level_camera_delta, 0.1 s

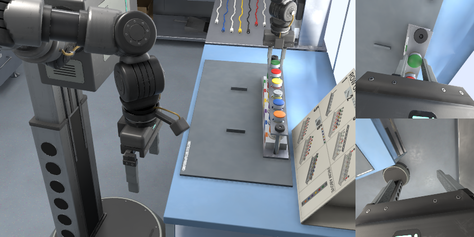R -69 596 672, 0 100 0, -28 0 -96, 110. L 372 784 1484, 0 100 0, 99 0 -15, 36. Base. Camera 915, 0 58 82, 100 0 0

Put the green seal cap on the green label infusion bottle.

R500500500 L500500500500500500514 B500500500
